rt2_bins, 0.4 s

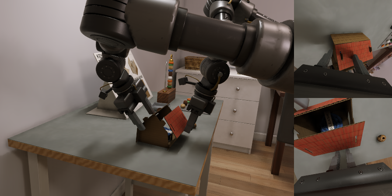R 391 56 53, 29 4 -96, 13 -99 0, 19. L 505 149 84, -30 -48 -83, 8 -88 48, 63. Camera 112 774 346, 51 -82 -25, -84 -54 4

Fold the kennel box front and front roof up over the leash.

0 130 129 130 127 125 129 211 128 128 128 128 128 128 109
